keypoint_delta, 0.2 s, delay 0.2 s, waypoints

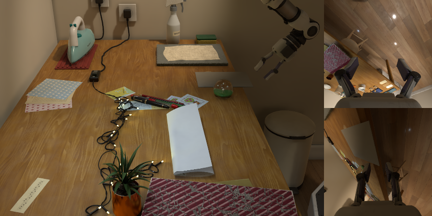R 379 570 1332, -67 74 -12, 75 65 -15, 40. L 596 269 479, 0 100 0, 72 0 -70, 96. Camera 1366, 0 48 88, 100 0 0

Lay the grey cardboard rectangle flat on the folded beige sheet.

R519488520480465516466481533 L501500500499500500499500500
